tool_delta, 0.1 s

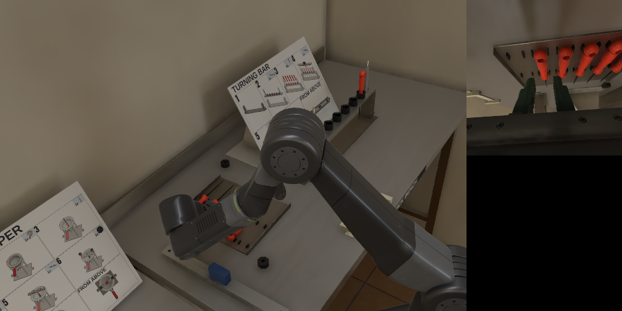R -95 894 912, 41 72 56, -79 -2 61, 25. Base. Camera 962, -5 59 80, 100 9 0

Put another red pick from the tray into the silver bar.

R512499511500497497500 B500500500
